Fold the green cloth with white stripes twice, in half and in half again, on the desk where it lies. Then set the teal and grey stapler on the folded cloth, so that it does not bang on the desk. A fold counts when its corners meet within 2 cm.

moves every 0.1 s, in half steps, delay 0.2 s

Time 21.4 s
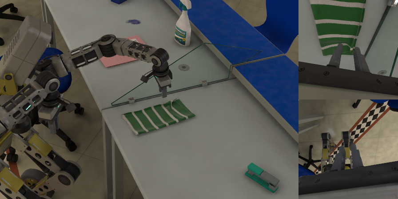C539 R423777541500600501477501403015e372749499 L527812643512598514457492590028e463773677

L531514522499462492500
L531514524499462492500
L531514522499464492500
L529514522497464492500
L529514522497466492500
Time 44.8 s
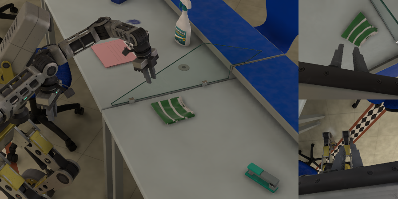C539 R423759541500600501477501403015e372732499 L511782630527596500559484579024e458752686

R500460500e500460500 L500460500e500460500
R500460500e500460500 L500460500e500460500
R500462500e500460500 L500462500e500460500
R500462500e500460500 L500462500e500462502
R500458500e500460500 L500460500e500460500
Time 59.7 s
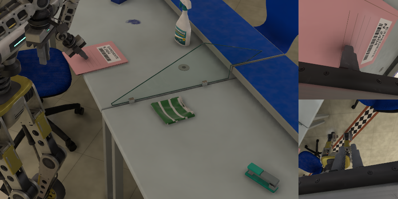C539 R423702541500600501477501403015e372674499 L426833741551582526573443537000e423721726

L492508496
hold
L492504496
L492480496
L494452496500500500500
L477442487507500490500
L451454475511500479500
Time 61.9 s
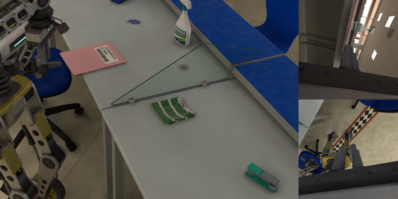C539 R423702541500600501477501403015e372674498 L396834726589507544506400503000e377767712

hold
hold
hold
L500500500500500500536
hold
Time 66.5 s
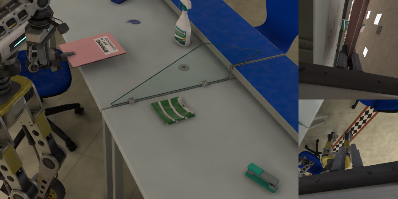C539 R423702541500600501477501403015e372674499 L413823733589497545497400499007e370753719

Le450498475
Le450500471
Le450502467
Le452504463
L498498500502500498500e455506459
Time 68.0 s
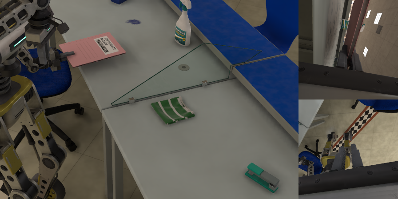C539 R423702541500600501477501403015e372674499 L413822733589497545497400499007e340760687

L554458499502504494500e498496500
L570446498502506494500e499492510
L578440497503506492500e503494514
L578438499504506492500e507500514
L578438497504508492500e510506507
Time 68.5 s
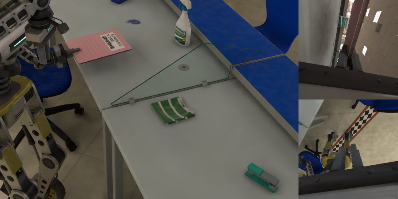C539 R423702541500600501477501403015e372674499 L425813733591494542495400498007e339759686

L579436493503510492500e510508507
L577436487503510492500
L574434479502512494500
L570432470502514494500
L565432460502518494500
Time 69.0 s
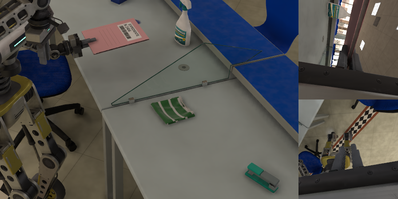C539 R423702541500600501477501403015e372674499 L446797731593489535490401497007e341761689

L559432452502520494500e509496519
L552432443502522496500
L546434435502522496500
L541436428500524496500
L537438426500526498500
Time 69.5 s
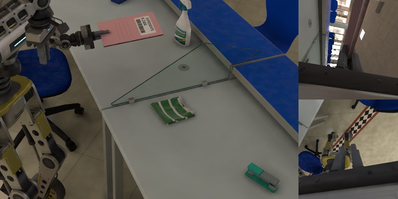C539 R423702541500600501477501403015e372674499 L463779718598487517487401498007e344758695

L537440424500526498500
L537440422500526498500
L539442422500524498500
L543448423500524498500
L545452421500522498500
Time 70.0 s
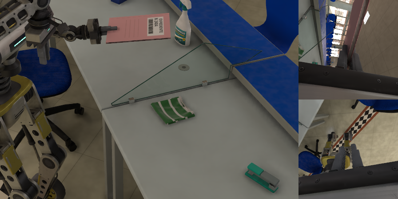C539 R423702541500600501477501403015e372674498 L473763698599487494487401501007e349755703

L547454421502522500500
L549458421502520500500
L551462421500520500500
L553466421500518500500e589564490
L555468421500518500500e599556488
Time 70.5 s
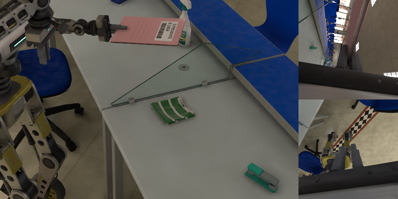C539 R423702541500600501477501403015e372674499 L487750674595490472490401502007e365768705

L555470421500516500500e605548485
L557472421502516502500
L559472424502516502500
L561472426500516502500
L563474428500514502500e609502483
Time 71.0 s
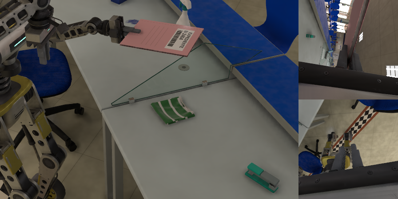C539 R423702541500600501477501403015e372674499 L501743655591493459493400502007e394780702

L567476430500512502500e607494481
L570476434500512502500e602488474
L574478439500510500500e598482470
L578478443500508500500e592478466
L580480445500506502500e587476459
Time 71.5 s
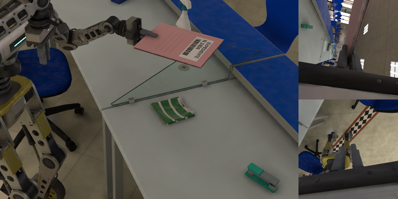C539 R423702541500600501477501403015e372674499 L518736637585496448496400501007e422778696

L581478449e583470457
L583480451500504500500e577468455
L585482453e571464452
L585482455500504500500
L585482455
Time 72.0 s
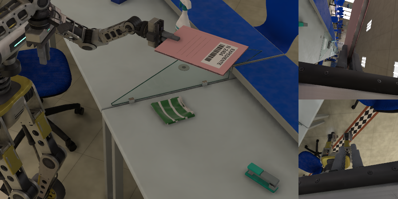C539 R423702541500600501477501403015e372674499 L540731623582498443498400500007e444769684

L581482457500502500500
L573484459
L562484464498502500500
L552488471
L539492478500500500500
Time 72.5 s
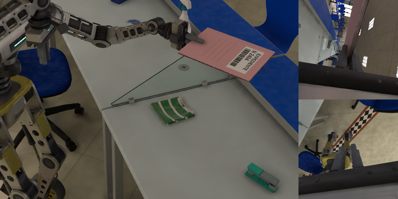C539 R423702541500600501477501403015e372674499 L561726612581500441499400499007e459756671

L521498487
hold
hold
hold
hold
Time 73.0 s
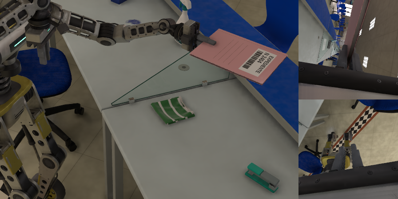C539 R423702541500600501477501403015e372674499 L568725608581501441500400499007e462751667

L498498500496500498500
L498498500e505488518
Le506474534
Le508466539
L500498500e508462535
Le506460532
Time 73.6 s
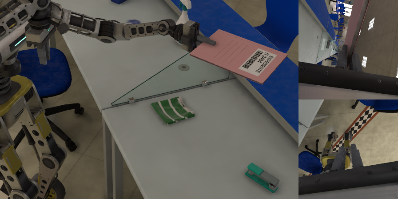C539 R423702541500600501477501403015e372674498 L568725608581500441500400500007e463747672

Le504462528
L498498500500502500500e504460524
L498498500e505460520
Le503464516
Le501470512
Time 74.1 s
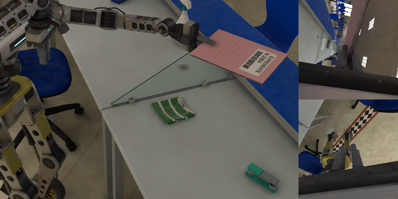C539 R423702541500600501477501403015e372674498 L568725608580500440500400500007e464736679

Le503470508
Le502478506
Le502480504
hold
Le500490502
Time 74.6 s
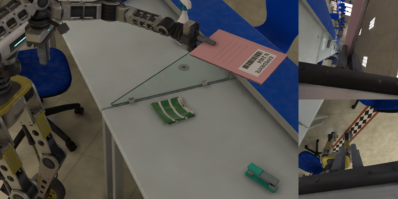C539 R423702541500600501477501403015e372674498 L568725608580500440500400500007e465729682

hold
hold
hold
hold
L507496480
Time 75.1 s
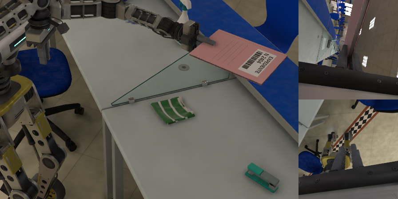C539 R423702541500600501477501403015e372674498 L568725608580501440500400500007e465727682

L515496457498498498500
L520494439
L522496437
L520492439
L518494445498498500500
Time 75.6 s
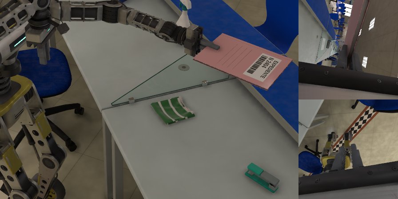C539 R423702541500600501477501403015e372674498 L572724597581500441500400500007e468727670

L515496455
L512496465
L507496480500500498500
hold
hold
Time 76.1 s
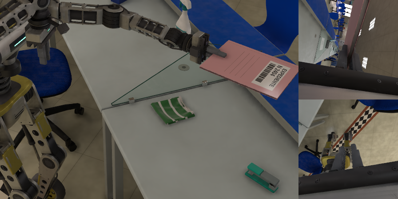C539 R423702541500600501477501403015e372674498 L575724586581501442501400500007e469724656

hold
R500502500 L500500500
R500508500e502508500 L500506500e500510500
R500518500e500518500 L500516500e500520498
R500526500e500528502 L500526500e500530498
R498534500e500536502 L500532500e500538498
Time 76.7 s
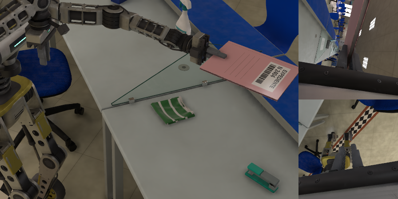C539 R423704541500600501477501403015e372676498 L575726586581501442501400500007e469725656

R498542500e500542500 L500540500e500544498
R500550500e500546498 L502548500e500550498
R500554500e500548496 L502552500e500554496
R500548500e500546498 L500546500e500550498
R500540500e500542500 L500538500e500546500
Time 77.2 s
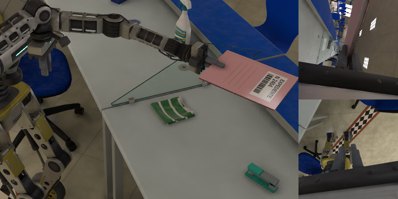C539 R423716541500600501477500403015e372687498 L575738586581501442501400500007e469737656

R498540500e500542502 L500536500e500544498
R498546500e500544500 L500542500e500548498
R500544500e500542500 L500542500e500546498
R500538500e502540500 L500538500e500542498
R500536500e502538502 L500534500e500540498
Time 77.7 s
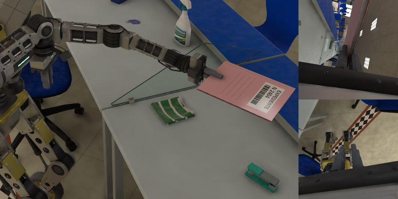C539 R423728541500600501477501403015e372699498 L575750586581501442501400500007e469749656

R500540500e500540500 L500538500e500542498
R500540500e500540500 L502538500e500542498
R498540500e500540500 L502536502e500542498
R498540500e500540500 L500538500e500544498
R500540500e500540500 L500538500e500544500
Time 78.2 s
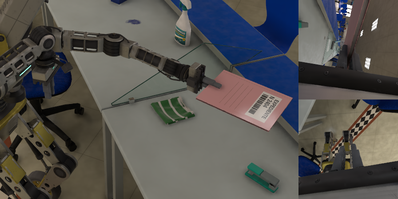C539 R423739541500600501477501403015e372710498 L575760586581501442501400500007e469759656

R500538500e502540502 L500536500e500542498
R500538500e502540502 L500536500e500542498
R498540502e500540502 L500536500e500542498
R500544500e500542500 L500540500e500546498
R500542500e500542500 L500538500e500544498
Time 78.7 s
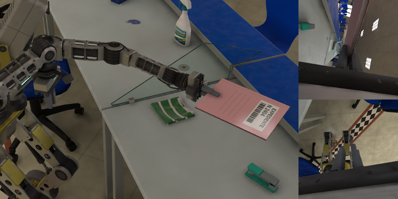C539 R423749541500600501477501403015e372721498 L575771586581501442501400500007e469770656

R500542500e500542500 L500540500e500546498
R500540500e500542500 L502540500e500544498
R500542500e500542500 L502540500e500544498
R500540500e500540502 L500538500e500542500
R498534500e500538502 L500532500e500538500
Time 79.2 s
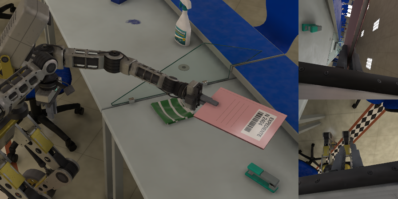C539 R423762541500600501477501403015e372732498 L575784586581501442501400500007e469782656

R498526500e502534504 L500524500e500532500
R500516500e502522504 L500514500e500524500
R500508500 Le500510502
hold
hold
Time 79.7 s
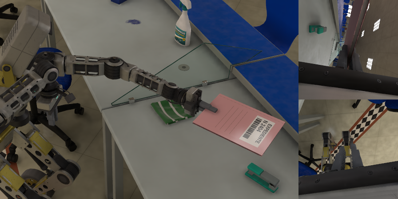C539 R423767541500600501477501403015e372739499 L575789586581501442501400500007e470788656

hold
hold
L500498500509500491500
L500498498517500485500
L502500498521500481500
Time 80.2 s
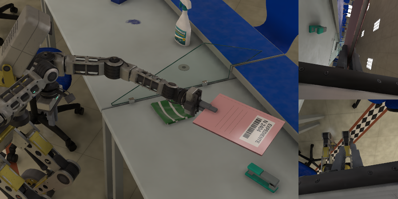C539 R423767541500600501477501403015e372739498 L575789586581500442499400497007e469788656

L502498498523500479500
L502500500525500480500
L500500500525500480500
L500498498525500480500
L502500498525498480500
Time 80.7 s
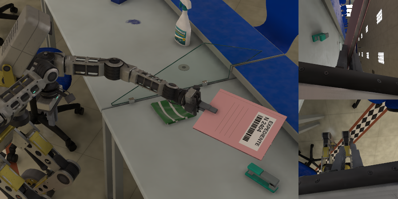C539 R423767541500600501477501403015e372739498 L576789585581500442482405475007e469789655

L502498498525500480500
L500500500525500480500
L500496500525500480500
L502500500525500480500
L502496498525500480500
